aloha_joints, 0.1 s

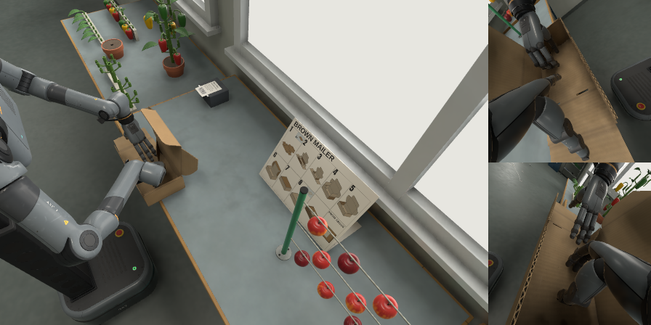R joints 11 40 -54 100 51 -41 -30, 418 -79 819, 1 0 -100, 32 95 1, 50, tips 17 14 124, 27 80 125, 6 80 124, -16 80 121. L joints 9 39 -47 104 45 -62 -33, 407 133 835, -5 24 -97, -21 95 25, 96, tips 17 13 122, 34 -146 93, 6 -153 101, -22 -143 98. Torso joints 827. Base. Camera 324 -862 1895, 34 50 -80, 84 -54 2
[0.156, 0.674, -0.817, 1.817, 0.785, -1.080, -0.580, 1.00, 0.017, 0.013, 0.122, 0.034, -0.146, 0.093, 0.006, -0.153, 0.101, -0.022, -0.143, 0.098, 0.197, 0.696, -0.934, 1.751, 0.893, -0.712, -0.528, 0.52, 0.017, 0.014, 0.124, 0.027, 0.080, 0.125, 0.006, 0.080, 0.124, -0.016, 0.080, 0.121, 0.827, 0.000, 0.000, 0.000]

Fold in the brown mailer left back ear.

[0.211, 0.632, -0.821, 1.747, 0.810, -1.080, -0.589, 1.00, 0.017, 0.014, 0.122, 0.034, -0.143, 0.096, 0.006, -0.153, 0.101, -0.022, -0.145, 0.095, 0.198, 0.690, -0.941, 1.721, 0.925, -0.684, -0.567, 0.36, 0.016, 0.021, 0.123, 0.027, 0.080, 0.125, 0.006, 0.080, 0.124, -0.016, 0.080, 0.121, 0.827, 0.000, 0.000, 0.000]
